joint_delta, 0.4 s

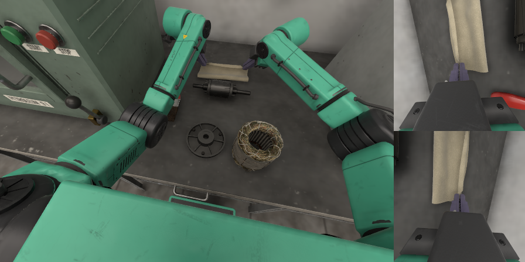R joints 72 23 -69 68 62 -62 -55, 685 -78 34, 49 29 -82, 85 6 53, 2. L joints 54 -4 -16 63 17 -83 -77, 677 92 35, 48 -26 -84, -86 3 -50, 2. Torso joints 640. Camera 120 12 454, 48 9 -87, 19 -98 0

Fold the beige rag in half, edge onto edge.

R527539501583537422553502 L458495512630481410526503 T501
